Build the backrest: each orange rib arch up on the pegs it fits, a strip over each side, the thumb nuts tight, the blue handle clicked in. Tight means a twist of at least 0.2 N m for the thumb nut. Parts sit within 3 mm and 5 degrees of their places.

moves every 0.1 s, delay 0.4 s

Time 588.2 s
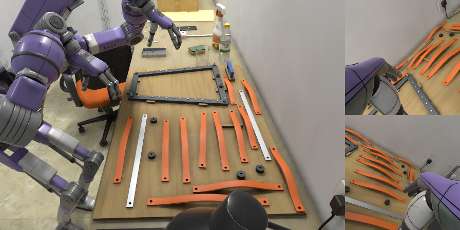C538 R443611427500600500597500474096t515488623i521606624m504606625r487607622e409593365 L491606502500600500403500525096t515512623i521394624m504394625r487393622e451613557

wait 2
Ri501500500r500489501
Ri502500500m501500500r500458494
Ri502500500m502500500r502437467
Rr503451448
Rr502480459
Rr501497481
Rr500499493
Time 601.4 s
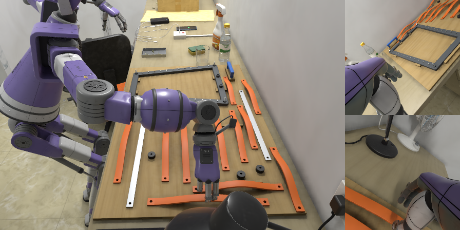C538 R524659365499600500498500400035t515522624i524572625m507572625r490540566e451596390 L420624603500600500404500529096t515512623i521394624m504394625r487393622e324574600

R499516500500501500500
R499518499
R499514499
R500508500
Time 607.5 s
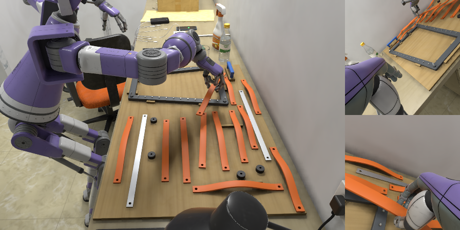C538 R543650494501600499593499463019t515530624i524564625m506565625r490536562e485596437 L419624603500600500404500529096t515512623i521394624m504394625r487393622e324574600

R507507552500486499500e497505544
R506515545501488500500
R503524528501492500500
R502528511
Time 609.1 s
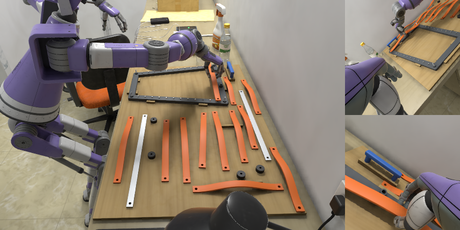C538 R549662536501600500600499501019t515530624i524564625m506565625r490536562e485603471 L419624603500600500404500529096t515512623i521394624m504394625r487393622e324574600

hold
hold
hold
Rt501508498i499496499m500496499r500499501
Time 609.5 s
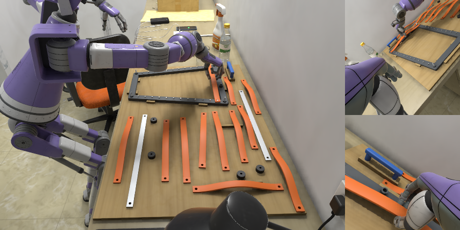C538 R549663536501600500600499501019t515530624i524564625m506565625r490536562e484604471 L419624603500600500404500529096t515512623i521394624m504394625r487393622e324574600

Rt500503500i500498500m500498500r500500501
Rt500499500i500501500m500501500r500501500
Rt500499500i500501500m500501500r500501499
R500498500t500498500i500502500m500502500
R499492499t500498500i500502500m500503500
R498477497t500495500i500505500m500505500r500500501
R494466491500499500500t500495500r500502502e505480481
R484472477500496500500m500503500r500503503e507481461
R474486463500494500500t500498500e505489443
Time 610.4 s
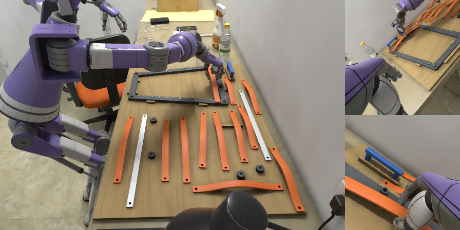C538 R549663536501600500600499501023t515528624i524566625m506566625r490536562e484604472 L419624603500600500404500529096t515512623i521394624m504394625r487393622e324574600

R469496454500493501500r500502502e501495437
R468498453500493501500e496498440
R467501453500493501500e491498441
R467501454500493501500e487498445
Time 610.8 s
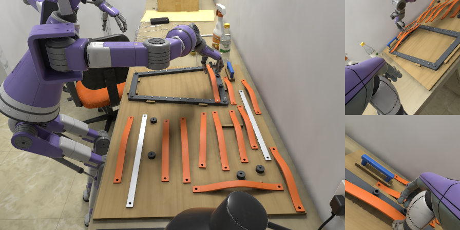C538 R544653530502600500600498504033t515523624i524571625m507571625r490539564e486598463 L419624604501600500404501529096t515512623i521394624m504394625r487393622e324574600

R467501453499493501500e483497446
R467501452499493502500
R467501453500493502500
R468500453500493501500
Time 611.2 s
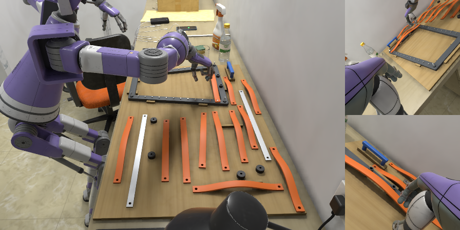C538 R532652514502600500599498513034t515522624i524571625m507572625r490540566e485597438 L419624603501600500404501529096t515512623i521394624m504394625r487393622e324574600

R469501456500494501500
R474500463500495501500
R484500478
R494501492
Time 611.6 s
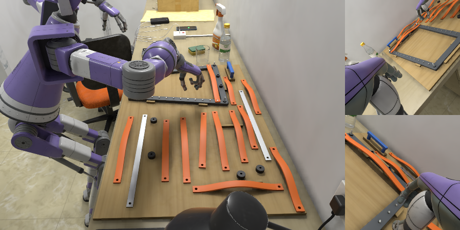C538 R517652492501600500597499523034t515522624i524571625m507572625r490540566e476596416 L420624603501600500404501529096t515512623i521394624m504394625r487393622e324575600

hold
R501501500
hold
hold
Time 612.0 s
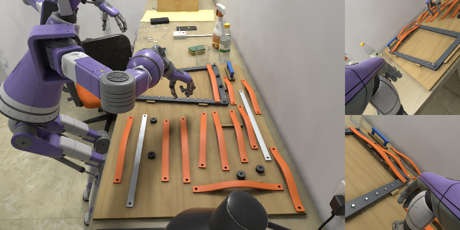C538 R508652480501600501596499529034t515522624i524571625m507572625r490540566e463596400 L419624603501600500404501529096t515512623i521394624m504394625r487393622e324575600

B496500496
R500500500 B486499486
B471499472
B456499457
